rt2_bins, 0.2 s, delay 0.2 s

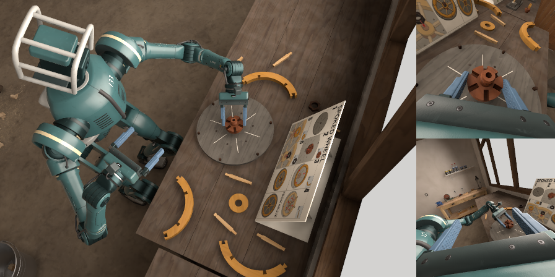R 390 -126 1144, 22 97 -7, 97 -22 -9, 110. L 545 163 858, 28 -74 -61, -94 -35 0, 71. Base. Camera 856 -411 2081, -28 35 -90, 91 41 -12

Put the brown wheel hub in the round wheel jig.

0 128 128 128 128 128 128 0 128 128 123 128 128 128 113 128 128 128
